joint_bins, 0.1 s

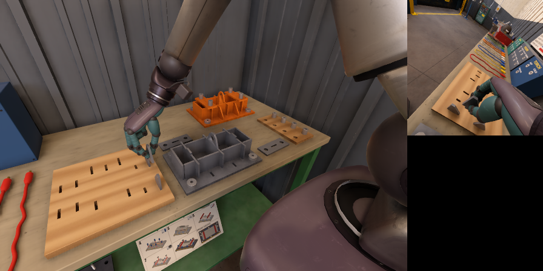R joints -11 39 1 100 -130 -49 66, 470 206 117, -7 -2 -100, -1 100 -2, 1, tips 15 37 124, 24 53 125, 7 54 125, -10 41 57, -21 40 52. Torso joints 770. Base. Camera 60 273 434, 71 -42 -56, -50 -87 1

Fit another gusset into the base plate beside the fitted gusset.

132 129 125 124 126 122 126 1 128 128 128 128 128 128 128 128 128 128 128 128 128 129 127 128 128 128 128
